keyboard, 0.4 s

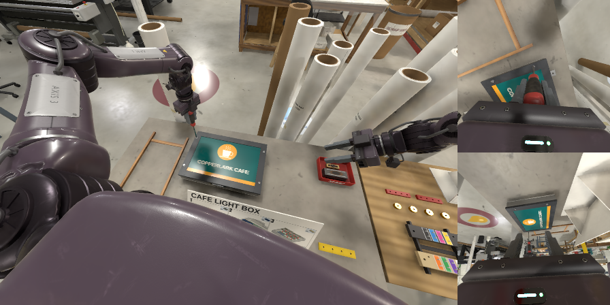R 350 452 283, -67 71 22, -31 -1 -95, 47. L -182 539 538, -1 100 0, 63 1 78, 29. Base. Head 23 57. Camera 1627, 0 84 54, 100 0 0

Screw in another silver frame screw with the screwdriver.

L> d1 s1 e45 x28
